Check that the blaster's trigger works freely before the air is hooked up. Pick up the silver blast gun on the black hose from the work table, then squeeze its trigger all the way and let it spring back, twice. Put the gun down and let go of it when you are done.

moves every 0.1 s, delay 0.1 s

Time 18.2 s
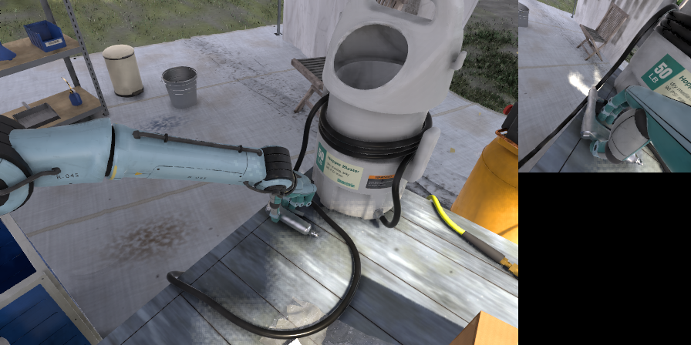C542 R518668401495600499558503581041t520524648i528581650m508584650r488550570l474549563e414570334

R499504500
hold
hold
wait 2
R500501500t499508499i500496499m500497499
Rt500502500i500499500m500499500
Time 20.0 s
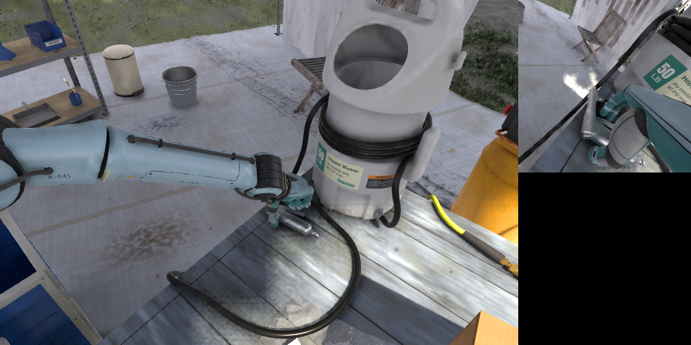C542 R518670401500600500558500581061t518516648i528595649m508595649r489547576l475546570e413569334

R500490500i500499500r500500502
R500480500r500500502l500500501
R500468499r500500502
R498458498
R496451493
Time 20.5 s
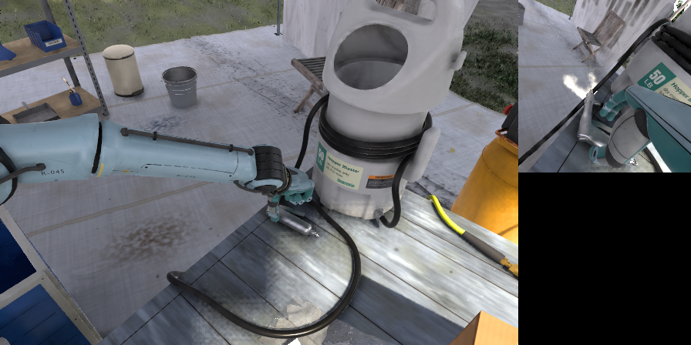C542 R518659401500600501558500581060t518516648i528594649m508595649r489547578l475546571e410567333

R492449488
R489456481
R486466478
R485476477
R486484481
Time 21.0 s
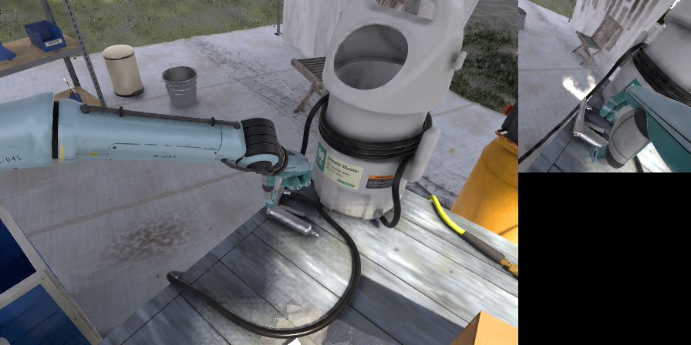C542 R514644394500600501558499581060t518516648i528594649m508595649r489547578l475546571e402559328

R491491488
hold
hold
hold
hold
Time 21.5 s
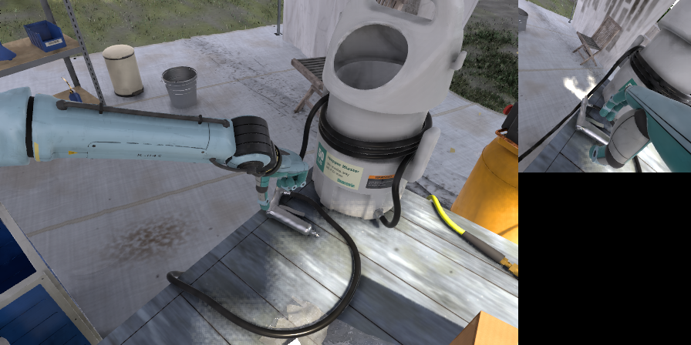C542 R512642391500600501558500581060t518516648i528594649m508595649r489547578l475546571e400557326

hold
hold
hold
hold
hold
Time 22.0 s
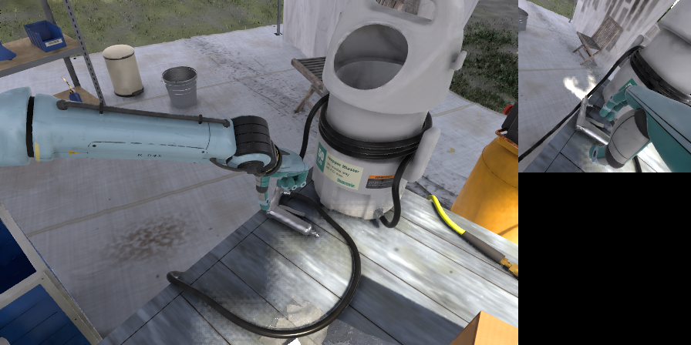C542 R512642391500600500558500581060t518516648i528594649m508595649r489547578l475546571e400557326

done
